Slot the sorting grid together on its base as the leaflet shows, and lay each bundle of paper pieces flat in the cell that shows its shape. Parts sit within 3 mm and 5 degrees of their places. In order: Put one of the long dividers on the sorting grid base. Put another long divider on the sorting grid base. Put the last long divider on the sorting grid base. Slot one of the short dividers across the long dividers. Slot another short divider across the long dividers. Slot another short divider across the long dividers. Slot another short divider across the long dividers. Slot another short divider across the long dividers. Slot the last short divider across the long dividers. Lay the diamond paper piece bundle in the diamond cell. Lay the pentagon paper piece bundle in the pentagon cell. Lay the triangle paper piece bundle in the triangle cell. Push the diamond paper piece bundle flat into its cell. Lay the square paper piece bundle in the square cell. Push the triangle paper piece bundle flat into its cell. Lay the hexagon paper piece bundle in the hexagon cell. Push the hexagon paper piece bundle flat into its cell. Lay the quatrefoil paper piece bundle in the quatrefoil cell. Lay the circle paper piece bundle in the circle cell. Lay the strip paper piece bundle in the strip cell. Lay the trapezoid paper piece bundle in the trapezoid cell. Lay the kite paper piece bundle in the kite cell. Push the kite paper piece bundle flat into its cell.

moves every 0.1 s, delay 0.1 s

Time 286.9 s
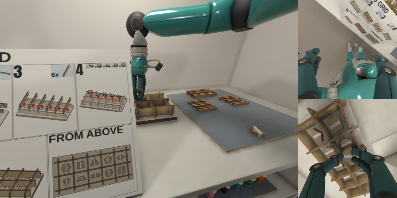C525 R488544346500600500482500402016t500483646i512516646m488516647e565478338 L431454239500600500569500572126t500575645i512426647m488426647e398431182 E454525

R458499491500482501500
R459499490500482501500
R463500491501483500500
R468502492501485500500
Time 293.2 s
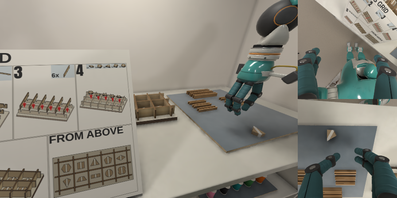C525 R576544323500600500404500471035t500474646i512525647m488525647e604422296 L431454239500600500569500572126t500575645i512426647m488426647e398431182 E454525

R532513486500514500500
R520519492500508500500
R509523497
R502521499
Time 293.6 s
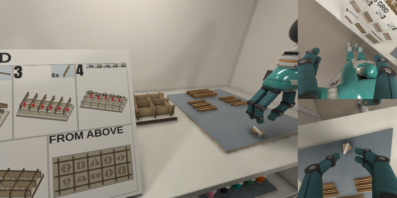C525 R590549318500600500400500491035t500473646i512526647m488526647e603421296 L431454239500600500569500572126t500575645i512426647m488426647e398431182 E454525

R500514500
R500507500
hold
R500500500500501500500
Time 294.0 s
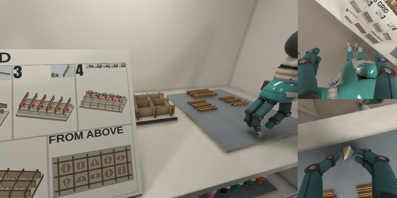C525 R590556317500600500400500491035t500473646i512526647m488526647e604426301 L431454239500600500569500572126t500575645i512426647m488426647e398431182 E454525

hold
hold
R500504500500499500500
R500509500
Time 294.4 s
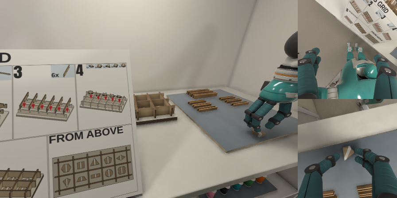C525 R590556317500600500400500492035t500473646i512526647m488526647e604426301 L431454239500600500569500572126t500575645i512426647m488426647e398431182 E454525

R499510500
R499508500
R500507500
R500506500
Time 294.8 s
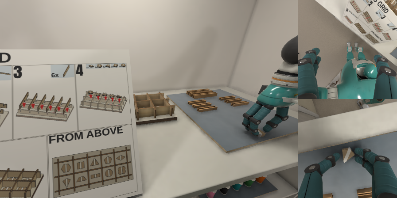C525 R590560317500600500400500491035t500473646i512526647m488526647e604429304 L431454239500600500569500572126t500575645i512426647m488426647e398431182 E454525

hold
hold
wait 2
Rt500505500i500495500m500496500
Rt500506500i500494500m500495500
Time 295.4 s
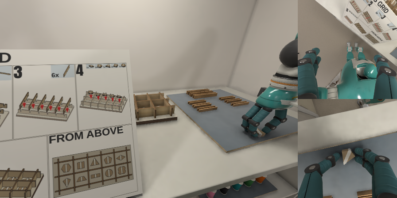C525 R590561317500600500400500491035t500473646i512526647m488526647e605431305 L431454239500600500569500572126t500575645i512426647m488426647e398431182 E454525

Rt500506500m500495500
Rt500506500i500494500m500495500
Rt500506500i500494500m500495500
Rt500506500i500494500m500495500
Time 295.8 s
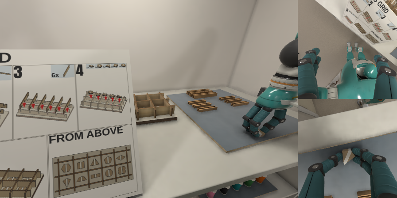C525 R590561317500600500400500491022t500481646i512519647m488520647e605431305 L431454239500600500569500572126t500575645i512426647m488426647e398431182 E454525

Rt500500499i500499499m500495500
R501501500t500504498i500496498m500498499
Rt500507497i500494498m500497498
Ri500495499
hold
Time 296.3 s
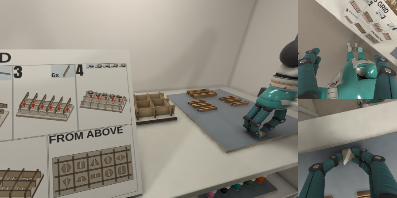C525 R590561317500600500400500491019t500482646i512518647m488518647e605431305 L431454239500600500569500572126t500575645i512426647m488426647e398431182 E454525

R500499500
R500494499
R499487499
R500481499
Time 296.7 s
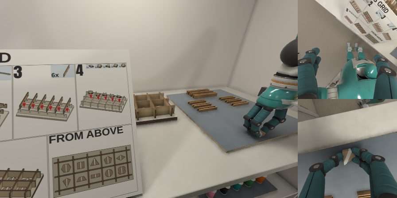C525 R590560317500600500400500491019t500482645i512518647m488518646e605430304 L431454239500600500569500572126t500575645i512426647m488426647e398431182 E454525

R500478500
R498477501
R495477502500502500500
R488480505500507500500
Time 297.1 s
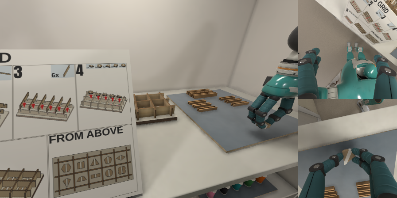C525 R590551317500600500400500491019t500483645i512518647m488518646e602421298 L431454239500600500569500572126t500575645i512426647m488426647e398431182 E454525

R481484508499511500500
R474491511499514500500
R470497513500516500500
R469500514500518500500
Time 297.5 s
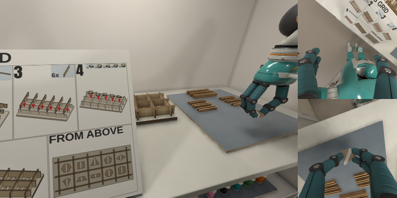C525 R582544321500600500400500506019t500483645i512518647m488518646e601418295 L431454239500600500569500572126t500575645i512426647m488426647e398431182 E454525

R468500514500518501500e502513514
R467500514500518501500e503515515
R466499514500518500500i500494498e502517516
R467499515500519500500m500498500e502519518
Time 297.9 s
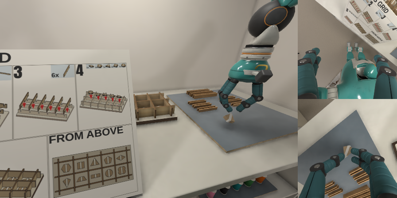C525 R568544326500600500405500532012t500487644i512515646m488516646e601423301 L431454239500600500569500572126t500575645i512426647m488426647e398431182 E454525

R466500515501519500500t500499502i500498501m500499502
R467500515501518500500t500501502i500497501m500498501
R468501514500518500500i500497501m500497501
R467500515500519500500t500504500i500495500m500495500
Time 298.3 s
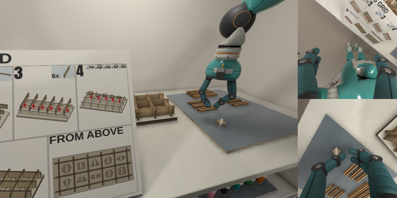C525 R551542337500600500420500560008t500488645i512511647m488514647e600434315 L430452243500600500570500572126t500575645i512426647m488426647e396429186 E454525

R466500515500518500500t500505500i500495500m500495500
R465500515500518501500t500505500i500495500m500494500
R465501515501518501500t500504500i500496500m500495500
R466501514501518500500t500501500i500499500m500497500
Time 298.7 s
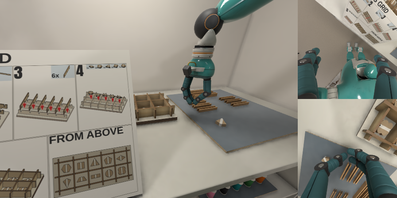C525 R537544340500600499439500580000t500493646i512506647m488508647e599453321 L431454239500600500569500572126t500575645i512426647m488426647e398431182 E454525

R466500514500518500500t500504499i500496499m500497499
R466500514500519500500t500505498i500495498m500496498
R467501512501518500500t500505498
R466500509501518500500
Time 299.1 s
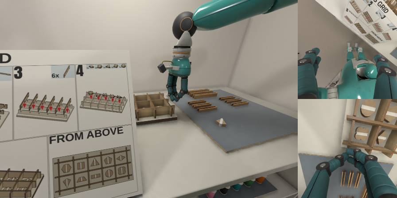C525 R524544345500600499460500592000t500495645i512504647m488506646e594465328 L431454239500600500569500572126t500575645i512426647m488426647e398431182 E454525

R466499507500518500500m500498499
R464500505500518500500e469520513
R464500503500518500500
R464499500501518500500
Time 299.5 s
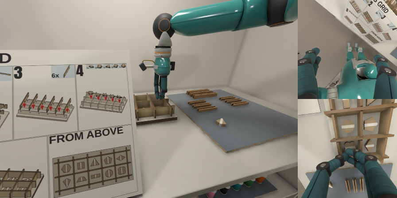C525 R509544348500600499487501599000t500496645i512504647m488505646e582476334 L431454239500600500569500572126t500575645i512426647m488426647e398431182 E454525

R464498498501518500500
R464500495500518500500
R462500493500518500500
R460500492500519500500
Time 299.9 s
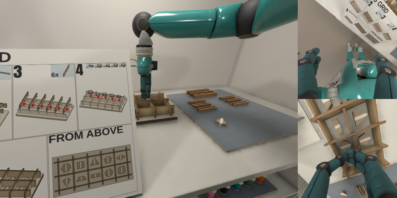C525 R493543348500600500514500599000t500496645i512504647m488505646e567483337 L431454239500600500569500572126t500575645i512426647m488426647e398431182 E454525

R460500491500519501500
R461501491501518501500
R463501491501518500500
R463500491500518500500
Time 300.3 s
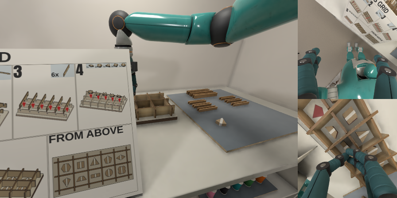C525 R476543344500600500541500591000t500496645i512504647m488505646e551488337 L431454239500600500569500572126t500575645i512426647m488426647e398431182 E454525

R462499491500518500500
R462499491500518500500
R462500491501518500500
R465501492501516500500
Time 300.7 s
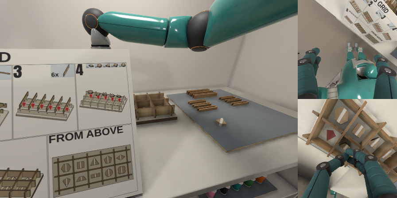C525 R460543340500600499564500577000t500496645i512504647m488505646e534491334 L431454239500600500569500572126t500575645i512426647m488426647e398431182 E454525

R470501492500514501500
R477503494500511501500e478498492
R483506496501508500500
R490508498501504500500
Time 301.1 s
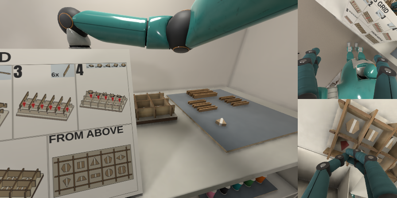C525 R447544336500600500579500561000t500496645i512504647m488505646e521491330 L431454239500600500569500572126t500575645i512426647m488426647e398431182 E454525

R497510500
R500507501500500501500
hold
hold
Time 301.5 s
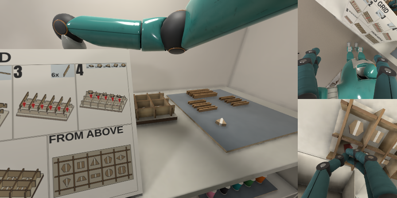C525 R444548336500600500581500558000t500496645i512504647m488505646e518492329 L431454239500600500569500572126t500575645i512426647m488426647e398431182 E454525

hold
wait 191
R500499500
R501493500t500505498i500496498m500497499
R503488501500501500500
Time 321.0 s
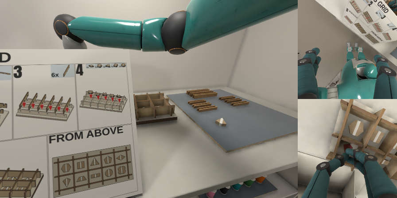C525 R444548336500600500581500558000t500496645i512504647m488505646e518492329 L431454239500600500569500572126t500575645i512426647m488426647e398431182 E454525

R514489503500503500500t500502499i500498499m500499500
R526494506500505500500t500497500i500502500m500502500
R537498509500507500500t500492500i500507500m500506500
R545500509499509500500t500495500i500505500m500503500
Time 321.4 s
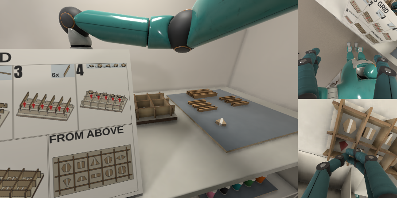C525 R450543338500600501584500555000t500495645i512505647m488506646e525491332 L431454239500600500569500572126t500575645i512426647m488426647e398431182 E454525

R549501510499510500500t500493500i500507500m500506500
R551501511500509499500e549496508
R551501510500509499500t500494500i500506500m500506500e549493506
R551500509499510500500e550492503
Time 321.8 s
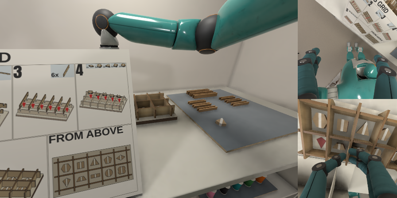C525 R471544342500600501590500543007t500487645i512511646m488511646e545492336 L431454239500600500569500572126t500575645i512426647m488426647e398431182 E454525

R551501509499510500500t500496500i500505500m500505500
R551499509500509500500t500495500i500505500m500505500
R552499506500509499500
R551499504500510499500t500496500i500504500m500504500
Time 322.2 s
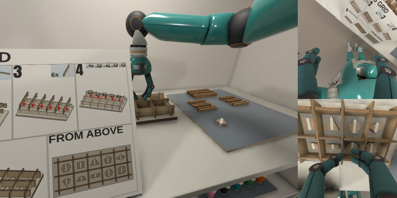C525 R493543346499600500596501529018t500482645i512517646m488517646e567488336 L431454239500600500569500572126t500575645i512426647m488426647e398431182 E454525

R552500501499510500500
R552501497499509500500t500497500i500504500m500504500
R551500493500509500500
R549500490500509500500t500497500i500503500m500504500
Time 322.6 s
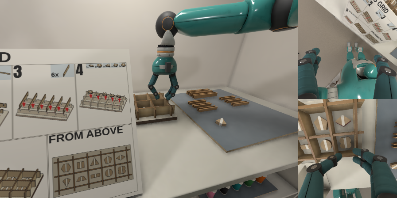C525 R516543346500600500599500515026t500478645i512521646m488521646e588477331 L431454239500600500569500572126t500575645i512426647m488426647e398431182 E454525

R548501486499509500500
R547501484499509500500t500497500i500503500m500503500
R547501484500508499500e500427473
R547501484500508499500t500497500i500503500m500503500e492435473
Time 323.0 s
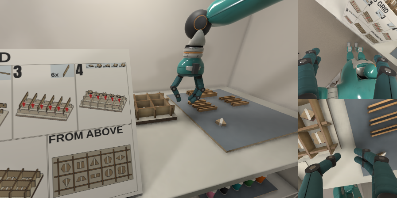C525 R537544341499600500600501501032t500475645i512524646m488525646e600451320 L431454239500600500569500572126t500575645i512426647m488426647e398431182 E454525

R548501484500509500500e489446474
R548503484500509500500t500497500i500502500
R541509486500507500500
R532515488499505500500i500501500
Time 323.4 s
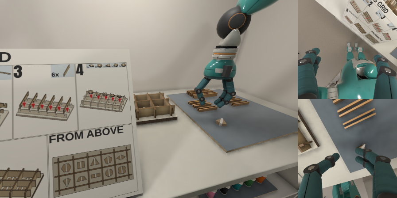C525 R558545334500600501599500489038t500472645i512527646m488527646e596427309 L431454239500600500569500572126t500575645i512426647m488426647e398431182 E454525

R518519493499503500500
R506522498
R501519500
R500513501
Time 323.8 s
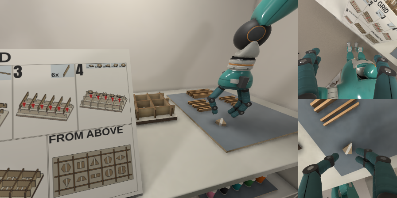C525 R567553330500600500599500483040t500471645i512528647m488527646e596429311 L431454239500600500569500572126t500575645i512426647m488426647e398431182 E454525

R500506500
hold
R500500500
hold
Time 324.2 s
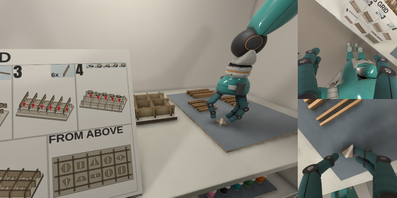C525 R567556331500600500599500483040t500471645i512528647m488527646e597432312 L431454239500600500569500572126t500575645i512426647m488426647e398431182 E454525

R500501500
R500503500
R501505501500501500500e497502504
R504503503501502500500e485493505
R504500504502502500500e471486508
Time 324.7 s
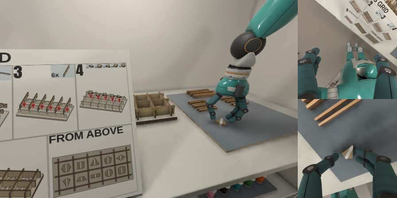C525 R567558331500600500598500482040t500471645i512528647m488527646e597433313 L431454239500600500569500572126t500575645i512426647m488426647e398431182 E454525

R499503501501501500500e460487512
R495507498499500500500e459495514
R497511497e461501515
R498507500e470501510
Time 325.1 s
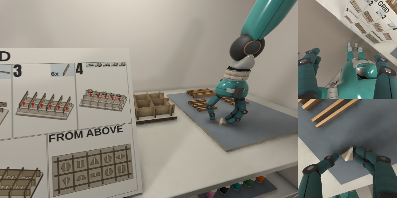C525 R567559331500600500598500481040t500471645i512528647m488527646e582428318 L431454239500600500569500572126t500575645i512426647m488426647e398431183 E454525

R500504499e487502505
Re496501502
hold
hold
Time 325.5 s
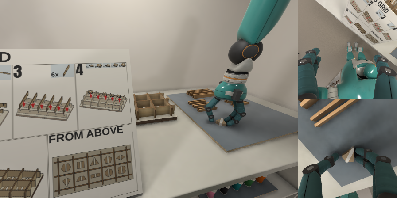C525 R566561331500600500598500481040t500471645i512528646m488527646e574429321 L431454239500600500569500572126t500575645i512426647m488426647e398431182 E454525

R501501499
R501501500
Rt500504500i500495500m500496500
hold
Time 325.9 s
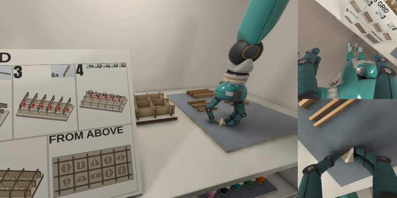C525 R567561331500600500598500481040t500471645i512528646m488527646e572429321 L431454239500600500569500572126t500575645i512426647m488426647e398431182 E454525

Rt500504500
Rt500504500i500495500m500496500
Rt500504500m500496500
Rt500504500i500495500m500496500
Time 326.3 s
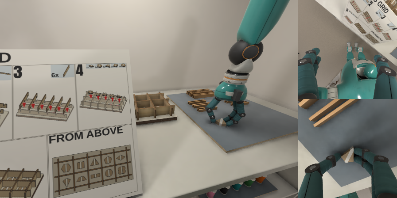C525 R567561331500600500598500481029t500476645i512522646m488523646e573429321 L431454239500600500569500572126t500575645i512426647m488426647e398431182 E454525

Rt500499500i500499500m500499500
Rt500503499i500498499
Rt500506498i500496499m500496499
Rt500507498
Ri500495499
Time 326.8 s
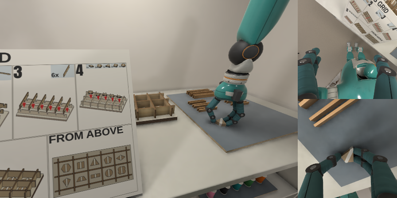C525 R567561331500600500598500481027t500477645i512521646m488522646e573429321 L431454239500600500569500572126t500575645i512426647m488426647e398431182 E454525

R500499500500499500500t500503499i500497499m500497499
R500496500500497500500
R500493500500495500500
R500491500500494500500t500504499
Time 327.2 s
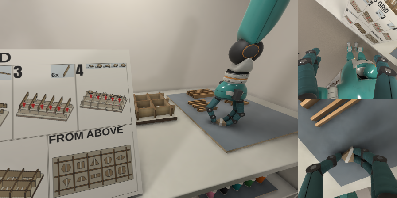C525 R567561331500600501599500483027t500477645i512521646m488521646e574428320 L431454239500600500569500572126t500575645i512426647m488426647e398431182 E454525

R500491500500493500500
R499492500500493500500
R499494501499492500500
R498496503499490500500
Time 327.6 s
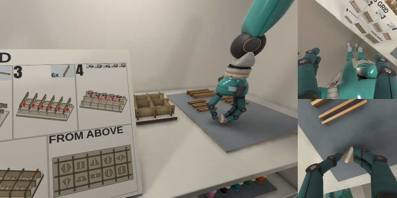C525 R566557331500600501600500493027t500477645i512521646m488521646e579426317 L431454239500600500569500572126t500575645i512426647m488426647e398431182 E454525

R498498505500487500500
R498499507500484500500
R498499509500483500500
R497499509500483500500
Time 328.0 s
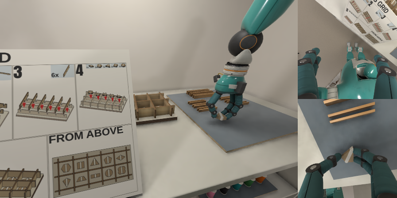C525 R566556333500600500599500512027t500477645i512521646m488521646e584427316 L431454239500600500569500572126t500575645i512426647m488426647e398431182 E454525

R497499509500482500500
R497500509500482500500
R497500509500482500500
R497499509501482500500
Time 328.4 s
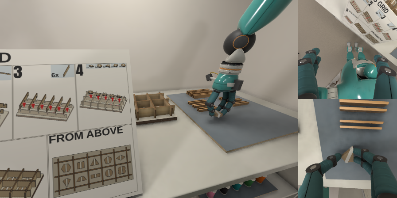C525 R564556337500600500591500541027t500477645i512521646m488521646e590430316 L431454239500600500569500572126t500575645i512426647m488426647e398431182 E454525

R497499509501482500500
R497499509500482500500
R497499509500483500500
R498499509500483500500
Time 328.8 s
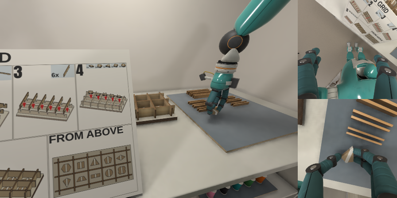C525 R563555341500600500579500562027t500477645i512521646m488521646e592432316 L431454239500600500569500572126t500575645i512426647m488426647e398431182 E454525

R497500509500483500500
R498500509500484500500
R498499507500486500500
R498499506500489500500
